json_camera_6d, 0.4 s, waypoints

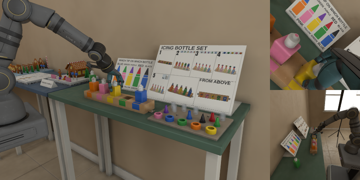R -97 -8 964, 4 96 28, 62 -24 74, 38, tips 13 11 105, 17 62 105, 3 62 105. Base. Camera 329, -4 -96 -28
{"arm": {"position": [-0.097, -0.008, 0.964], "rotation": [-0.780, -0.142, 0.610, 0.625, -0.239, 0.743], "gripper": 0.038, "thumb": [0.013, 0.011, 0.105], "index": [0.017, 0.062, 0.105], "middle": [0.003, 0.062, 0.105]}, "base": [0.000, 0.000, 0.000]}

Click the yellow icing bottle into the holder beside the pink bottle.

{"arm": {"position": [-0.101, -0.044, 0.958], "rotation": [-0.822, -0.129, 0.554, 0.568, -0.250, 0.784], "gripper": 0.057, "thumb": [0.013, 0.003, 0.105], "index": [0.017, 0.074, 0.105], "middle": [0.003, 0.074, 0.105]}, "base": [0.000, 0.000, 0.000]}
